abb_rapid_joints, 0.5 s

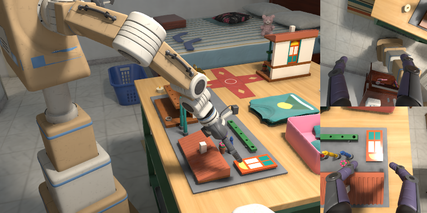R joints 84 83 -129 96 -17 -21 -152, 360 -593 875, 47 -20 -86, -40 -92 -1, 78, tips 0 -47 146, 0 47 147. L joints 122 44 -110 113 -84 21 -114, 358 307 1109, 0 0 -100, 0 -100 0, 126, tips 0 75 146, 0 -74 147. Torso joints 596. Base. Camera -229 -1121 1457, 47 75 -47, 82 -56 -7
T_ROB_R: MoveAbsJ [83.5,82.9,-129.4,95.5,-16.6,-20.9,-151.6], vmax, fine, tool0;
T_ROB_R: g_MoveTo 77.8;
T_ROB_R: Set_thumb [0.0,-47.4,146.3];
T_ROB_R: Set_index [0.0,47.0,146.7];
T_ROB_L: MoveAbsJ [121.9,44.3,-109.9,113.1,-83.9,21.4,-113.9], vmax, fine, tool0;
T_ROB_L: g_MoveTo 126.1;
T_ROB_L: Set_thumb [0.0,74.6,146.0];
T_ROB_L: Set_index [0.0,-74.1,146.5];
Set_torso [596.0];
Set_base [0.0,0.0,0.0];

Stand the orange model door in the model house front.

T_ROB_R: MoveAbsJ [81.3,81.8,-130.5,93.7,-12.2,-19.9,-153.9], vmax, fine, tool0;
T_ROB_R: g_MoveTo 78.0;
T_ROB_R: Set_index [0.0,47.1,147.1];
Set_base [0.1,0.2,0.0];
